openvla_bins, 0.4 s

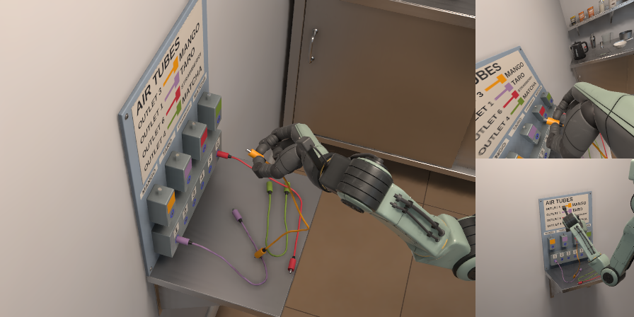R 33 -1 1269, -82 23 53, 28 -65 71, 0, tips 21 42 129, 24 67 131, 8 54 75, -14 52 67. Camera 1291, 1 -64 -77

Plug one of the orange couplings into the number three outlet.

128 128 128 128 128 128 0 127 124 130 127 131 130 128 127 129 128 128 129
